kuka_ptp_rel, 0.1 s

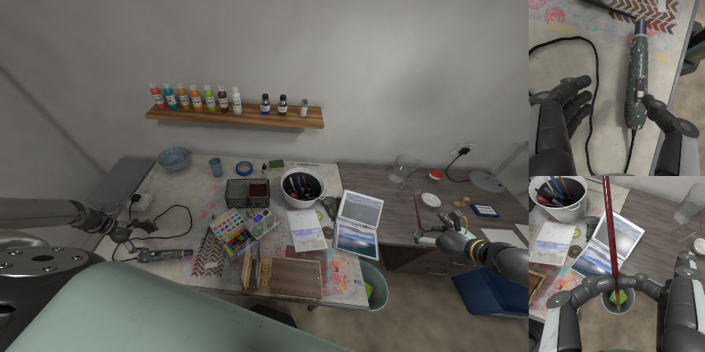R joints 12 86 -38 110 -23 -5 156, 543 -398 292, 63 30 -72, 55 -83 13, 1, tips 0 -11 129, 23 87 142, 0 8 131, -23 79 145. L joints 33 86 -95 72 -17 39 112, 280 593 107, 19 -43 -88, -92 -40 0, 70, tips 0 45 145, 23 -43 147, 0 -43 147, -23 -43 147. Torso joints 896. Base. Head 17 49. Camera 127 24 880, 63 20 -75, 30 -95 0

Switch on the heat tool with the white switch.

R: GRIP(0.5)
L: PTP_REL {A1 -0.83, A2 -1.52, A3 -0.12, A4 -1.88, A5 1.09, A6 0.45, A7 0.35}
L: GRIP(70.2)
